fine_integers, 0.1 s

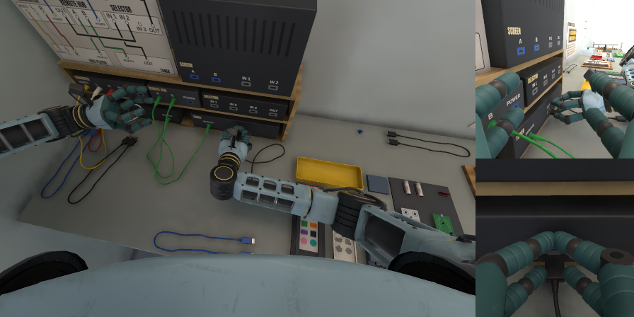R 510 -1 855, 93 -17 -33, -18 -98 0, 0, tips 19 -6 130, 19 5 130, -19 15 130, -19 -15 130. L 484 243 1005, 15 -98 9, -99 -15 1, 59, tips 19 38 131, 19 -38 131, -19 -38 131, -19 38 131. Base. Head 0 60. Camera 119 2 1375, 49 0 -87, 0 -100 0
51006,-80,85489,24693,-2295,17504,0,1858,-568,12964,1857,455,12989,-1857,1509,13027,-1857,-1506,13024,48436,24284,100535,12491,-10643,13637,5937,1854,3761,13124,1857,-3796,13116,-1857,-3758,13103,-1857,3759,13090,0,0,0,10,10520

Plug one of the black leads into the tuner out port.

50989,-99,85610,24788,-2374,17231,0,1858,818,12266,1857,-1723,11693,-1857,-755,11931,-1857,772,11929,48431,24274,100540,12500,-10649,13632,5985,1854,3749,13126,1857,-3834,13117,-1857,-3765,13105,-1857,3720,13093,4,1,-1,8,10519
